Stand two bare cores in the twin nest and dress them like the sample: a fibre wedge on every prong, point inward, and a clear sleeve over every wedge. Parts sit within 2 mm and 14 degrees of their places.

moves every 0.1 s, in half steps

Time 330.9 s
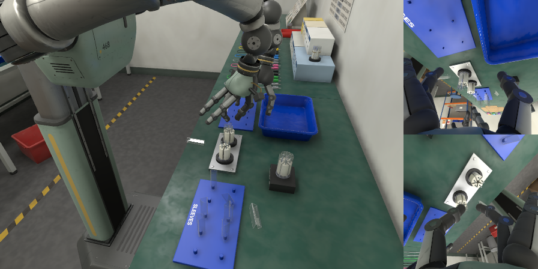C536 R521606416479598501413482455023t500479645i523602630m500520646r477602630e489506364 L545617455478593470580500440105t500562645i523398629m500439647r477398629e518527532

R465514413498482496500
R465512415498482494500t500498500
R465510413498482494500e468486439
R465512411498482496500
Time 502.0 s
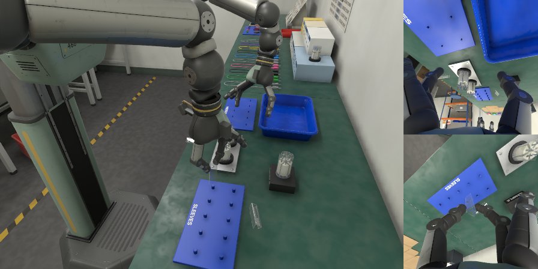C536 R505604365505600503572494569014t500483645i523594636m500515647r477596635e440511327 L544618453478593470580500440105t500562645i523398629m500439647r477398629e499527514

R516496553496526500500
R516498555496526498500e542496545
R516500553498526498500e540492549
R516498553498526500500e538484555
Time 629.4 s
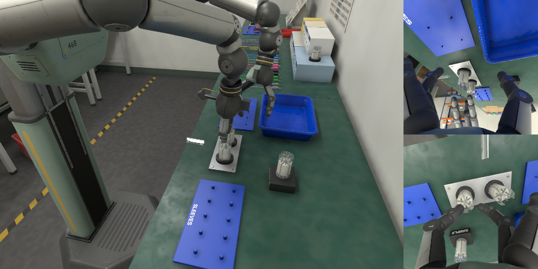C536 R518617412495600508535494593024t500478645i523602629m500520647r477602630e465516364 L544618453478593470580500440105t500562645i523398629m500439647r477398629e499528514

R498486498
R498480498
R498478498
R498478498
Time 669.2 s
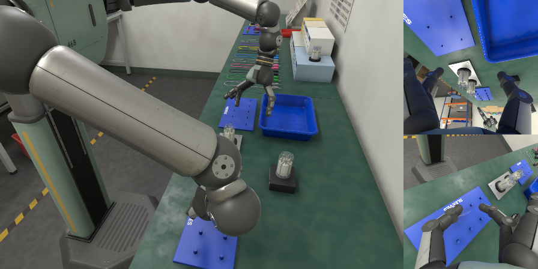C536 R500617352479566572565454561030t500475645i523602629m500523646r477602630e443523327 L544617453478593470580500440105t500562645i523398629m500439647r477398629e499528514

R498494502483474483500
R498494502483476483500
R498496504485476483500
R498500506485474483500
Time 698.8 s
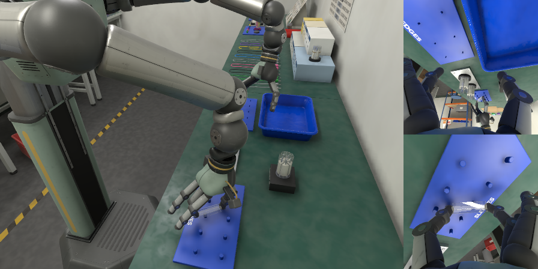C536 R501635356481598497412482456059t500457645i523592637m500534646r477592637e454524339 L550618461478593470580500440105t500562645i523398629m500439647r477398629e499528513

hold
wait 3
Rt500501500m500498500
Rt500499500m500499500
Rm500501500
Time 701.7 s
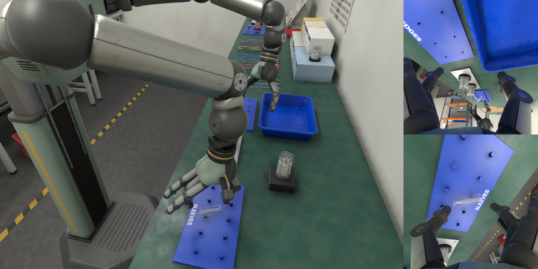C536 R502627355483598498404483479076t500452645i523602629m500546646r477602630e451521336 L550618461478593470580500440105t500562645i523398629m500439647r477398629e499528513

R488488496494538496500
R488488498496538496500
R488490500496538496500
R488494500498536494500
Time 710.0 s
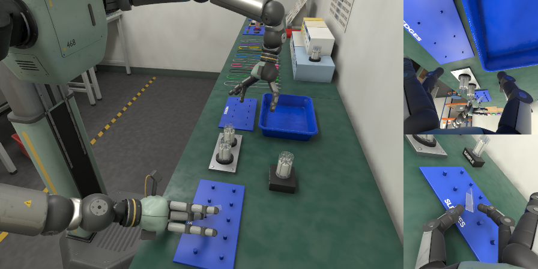C536 R493635351586541530549444433025t500478645i523603629m500520646r477601631e384551305 L550618461478593470580500440105t500562645i523398629m500439647r477398629e499528512

R506500508
R506500506
R504500504
R504500504
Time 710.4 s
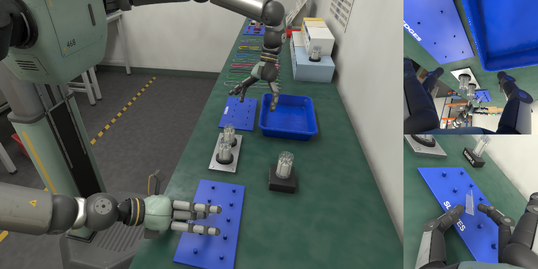C536 R495635352586541530549444433025t500478645i523603629m500520646r477601631e385552305 L550618461478593470580500440105t500562645i523398629m500439647r477398629e499528512

hold
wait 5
R498500502
hold
hold
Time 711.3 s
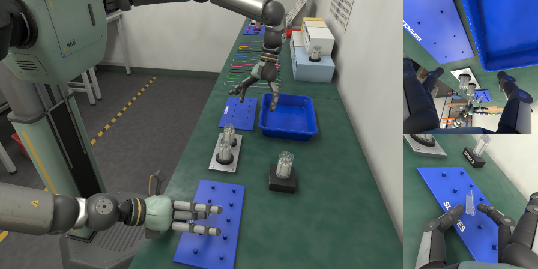C536 R495636352586541530549444433023t500479645i523603629m500519646r477601631e386552305 L550618461478593470580500440105t500562645i523398629m500439647r477398629e499528512

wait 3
Rt500503500m500497500r500502498
Rt500504500m500496500
Rt500504500m500496500
Rt500504500m500496500
Rt500504500m500496500
Rt500504500m500496500
Rt500501500i500499501m500498499r500502498
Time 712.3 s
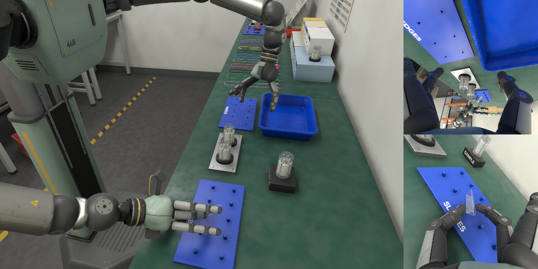C536 R495636352586541530549444433015t500483645i523603629m500516647r477600631e386552305 L550618461478593470580500440105t500562645i523398629m500439647r477398629e499528512

Ri500497503m500497498r500500499
Rt500501499i500496504r500499500
Rt500503499m500496499
Rr500501499
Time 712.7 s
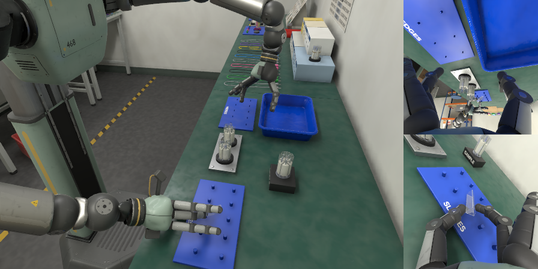C536 R495636352586541530549444433015t500482645i523600632m500515646r477596635e386552305 L550618461478593470580500440105t500562645i523398629m500439647r477398629e499528512

hold
hold
hold
R498496502
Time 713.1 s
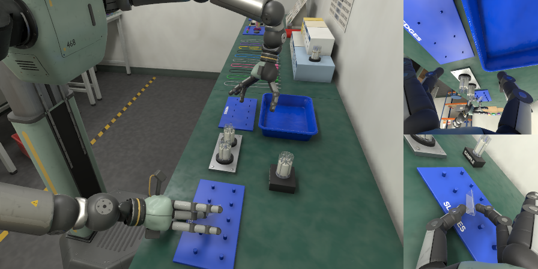C536 R495636352586541530549444433015t500483645i523599632m500515647r477595635e386552305 L550618461478593470580500440105t500562645i523398629m500439647r477398629e499528512

R498494502
R500490502
R500490502
R498488504496500502500
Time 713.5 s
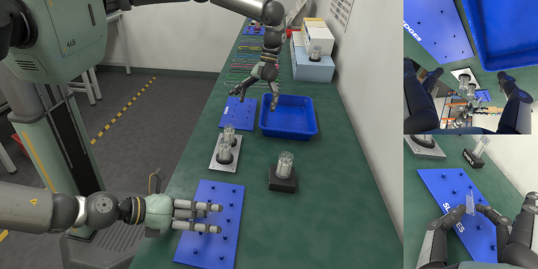C536 R495634352586541530549444433015t500483645i523599632m500515647r477595635e385551305 L550618461478593470580500440105t500562645i523398629m500439647r477398629e499528512

R496484504494498504500
R498482506492498506500
R500482508490496508500
R502484506488496508500
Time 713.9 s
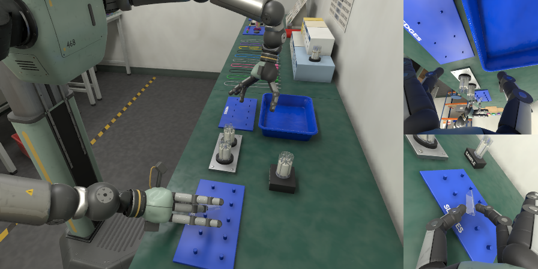C536 R495631353584546529553443437015t500483645i523599633m500515647r477595635e384548305 L550618461478593470580500440105t500562645i523398629m500439647r477398629e499528512

R504486506488494510500
R504486506486494512500
R504486506484494513500
R506486504484492511500
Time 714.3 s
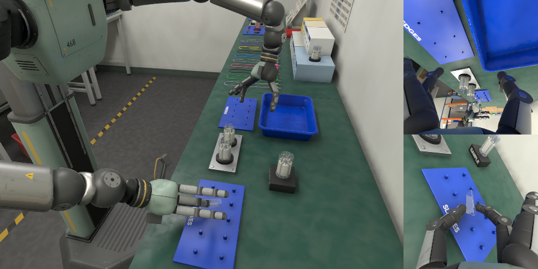C536 R496629354578556527560442445015t500483645i523599633m500515647r477595635e384545304 L550618461478593470580500440105t500562645i523398629m500439647r477398629e499528512

R506484506486492510500
R506486506486494512500
R506486506484494513500
R506486506486492512500
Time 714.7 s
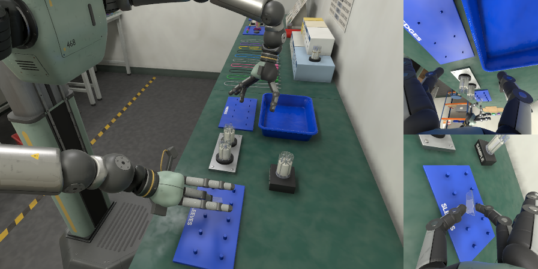C536 R498626355572565524568442455015t500483645i523599633m500515647r477595635e387544304 L550618461478593470580500440105t500562645i523398629m500439647r477398629e499528512

R506486506486492512500
R504488506486492512500
R506488508487492514500
R508488506487492514500
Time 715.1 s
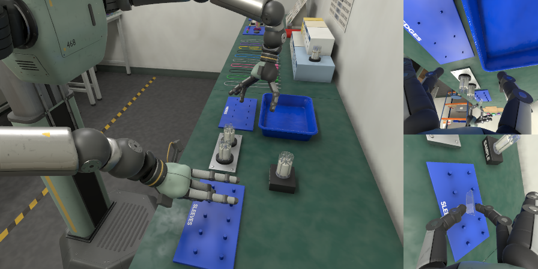C536 R499624355564574521576445466015t500483645i523599633m500515647r477595635e393542304 L550618461478593470580500440105t500562645i523398629m500439647r477398629e499528512

R508490506488490512500e546488504
R508490508488490512500
R508488510489492514500
R508488510489492514500
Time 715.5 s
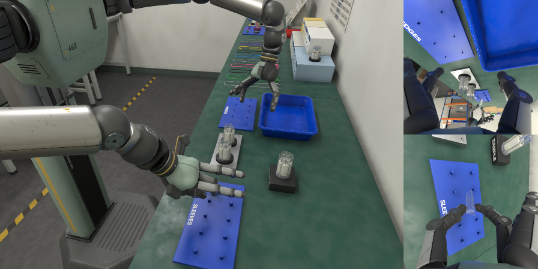C536 R501622357555581519583450476015t500483645i523599633m500515647r477595635e402539305 L550617461478593470580500440105t500562645i523398629m500439647r477398629e499528513

R508490508487490514500
R508492508486490512500
R508492508488490512500
R508492508489490514500
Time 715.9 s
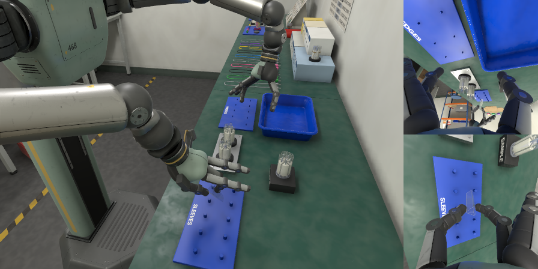C536 R503621358545588515589457487015t500483645i523599633m500515647r477595635e411537308 L550618461478593470580500440105t500562645i523398629m500439647r477398629e499529513

R508488510489492514500
R508490510489492514500
R510490510491490514500
R510494510491492514500
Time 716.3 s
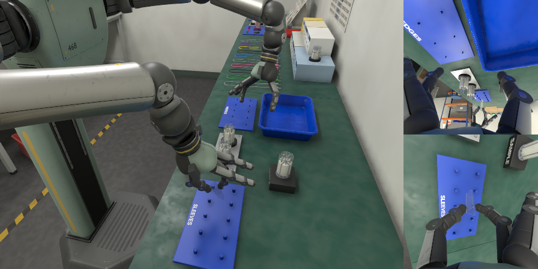C536 R505619360534593510594466496015t500483645i523599633m500515647r477595635e422534312 L550618461478593470580500440105t500562645i523398629m500439647r477398629e499529513

R510494510491492516500
R510494512491492516500
R510492512493492516500
R510492512493490516500
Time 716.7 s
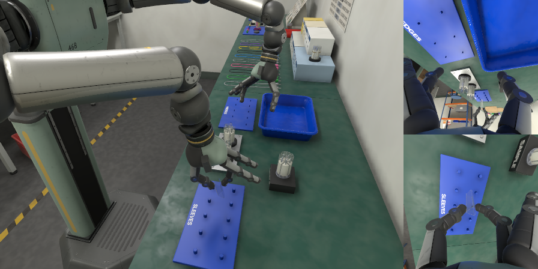C536 R508618362522597506597477504015t500483645i523599633m500515647r477595635e433531318 L550618461478593470580500440105t500562645i523398629m500439647r477398629e499529513

R510494510493490516500
R510494512491492516500e552480542
R510492512491492514500e552470546
R508492510492494512500
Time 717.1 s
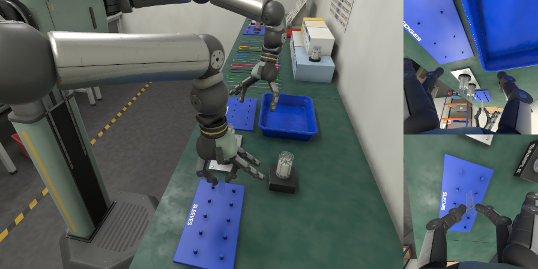C536 R510617363512599502599488511015t500483645i523599633m500515647r477595635e443526327 L550618461478593470580500440105t500562645i523398629m500439647r477398629e499528513

R506494506496496508500e531480531
R502498502498498504500
hold
hold
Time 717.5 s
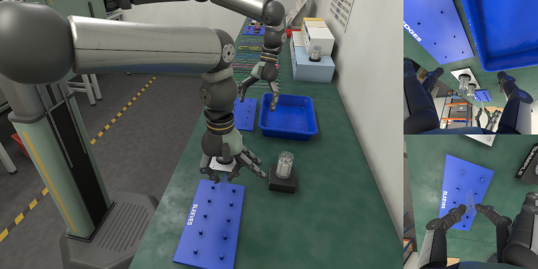C536 R511617364506600499599494514015t500483645i523599633m500515647r477595635e447524330 L550618461478593470580500440105t500562645i523398629m500439647r477398629e500527512

hold
hold
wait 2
R496500500
hold
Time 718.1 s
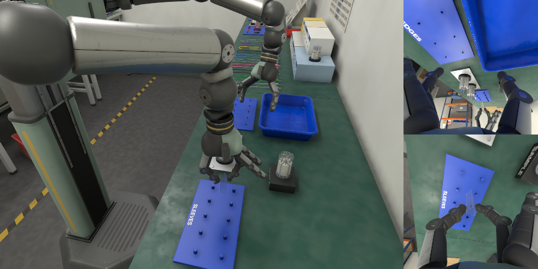C536 R511617364506600499599494514015t500483645i523599633m500515647r477595635e446524330 L550618461478593470580500440105t500562645i523398629m500439647r477398629e499527513

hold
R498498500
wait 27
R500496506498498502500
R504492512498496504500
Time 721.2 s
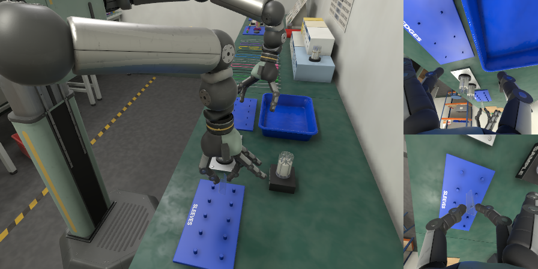C536 R511617365506600499599495514015t500483645i523599633m500515647r477595635e447523331 L550618461478593470580500440105t500562645i523398629m500439647r477398629e499527513

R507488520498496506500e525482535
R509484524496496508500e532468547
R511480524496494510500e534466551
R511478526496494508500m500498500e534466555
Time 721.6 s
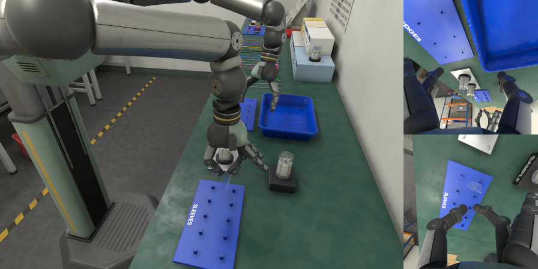C536 R514614369500600497598501518010t500485644i523599633m500512646r477595635e453518339 L550617461478593470580500440105t500562645i523398629m500439647r477398629e499528513

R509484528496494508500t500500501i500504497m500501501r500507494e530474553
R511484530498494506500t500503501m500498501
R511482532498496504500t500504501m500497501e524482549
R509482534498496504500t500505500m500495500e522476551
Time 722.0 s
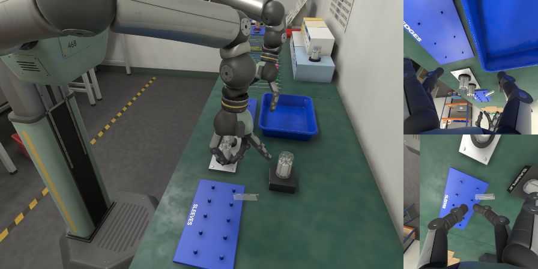C536 R516610375495600495597506522007t500486645i523601631m500511647r477599632e458512349 L550618461478593470580500440105t500562645i523398629m500439647r477398629e499528513

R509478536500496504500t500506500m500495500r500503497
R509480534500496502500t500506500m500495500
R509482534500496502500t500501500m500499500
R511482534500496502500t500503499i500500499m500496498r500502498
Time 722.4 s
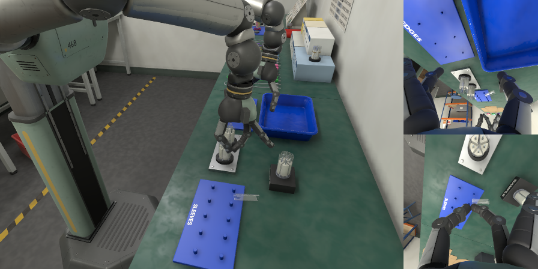C536 R519606383493600494597508525000t500491645i523601631m500507647r477599632e461509357 L550618461478593470580500440105t500562645i523398629m500439647r477398629e499528513

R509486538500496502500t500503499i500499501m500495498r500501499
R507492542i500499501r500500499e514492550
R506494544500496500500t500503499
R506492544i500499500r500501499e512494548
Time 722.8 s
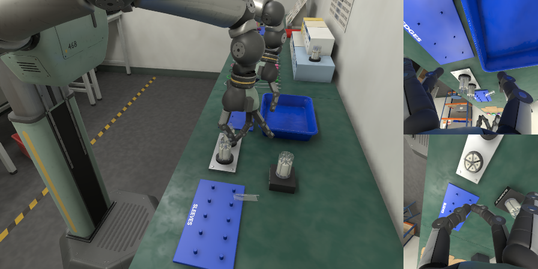C536 R522604392492599494596509528000t500492645i523599632m500506647r477596635e463508366 L550618461478593470580500440105t500562645i523398629m500439647r477398629e499528513

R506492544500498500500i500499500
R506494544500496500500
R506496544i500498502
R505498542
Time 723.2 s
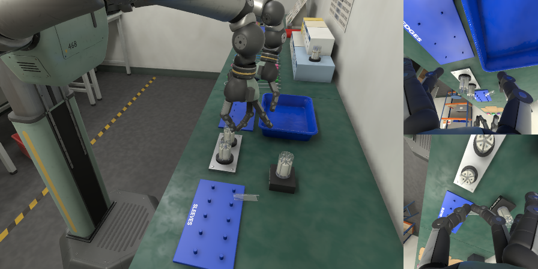C536 R523603402492599494595510530000t500492645i523598633m500506647r477595636e465507375 L550618461478593470580500440105t500562645i523398629m500439647r477398629e499528513

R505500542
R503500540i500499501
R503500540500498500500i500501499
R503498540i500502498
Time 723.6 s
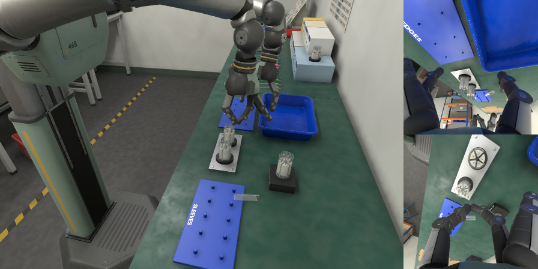C536 R525603410492599494595510530000t500492645i523596635m500506647r477595636e467509383 L550618462478593470580500440105t500562645i523398629m500439647r477398629e499528513

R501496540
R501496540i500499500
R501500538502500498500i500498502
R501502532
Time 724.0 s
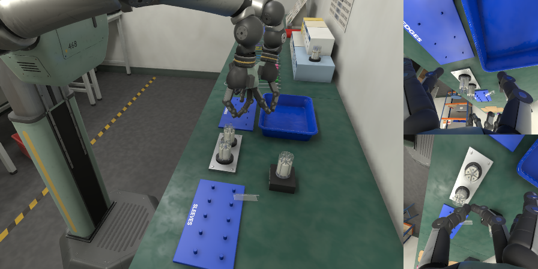C536 R526603420492599493595510530000t500492645i523596634m500506647r477595635e468511391 L550618462478593470580500440105t500562645i523398629m500439647r477398629e499528513

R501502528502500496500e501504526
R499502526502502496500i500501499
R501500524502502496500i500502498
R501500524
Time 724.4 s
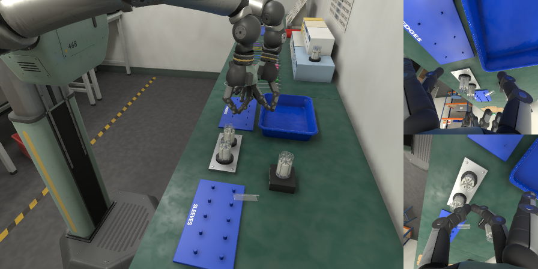C536 R527604427494600495595507530000t500492645i523595636m500506647r477595635e468511395 L550618461478593470580500440105t500562645i523398629m500439647r477398629e499528513

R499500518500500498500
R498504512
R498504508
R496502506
